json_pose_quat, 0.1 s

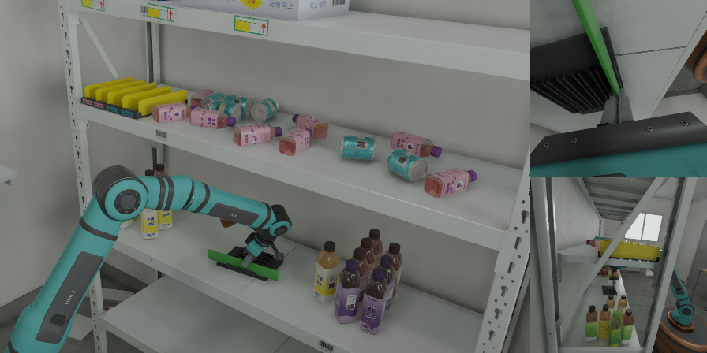R 748 -357 44, 3 47 -88, -100 8 1, 3. Base. Camera -661 -961 1043, 85 33 -40, 38 -92 5
{"arm": {"position": [0.748, -0.357, 0.044], "rotation": [0.176, -0.659, 0.712, 0.167], "gripper": 0.003}, "base": [0.000, 0.000, 0.000]}

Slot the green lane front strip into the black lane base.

{"arm": {"position": [0.748, -0.356, 0.061], "gripper": 0.000}}
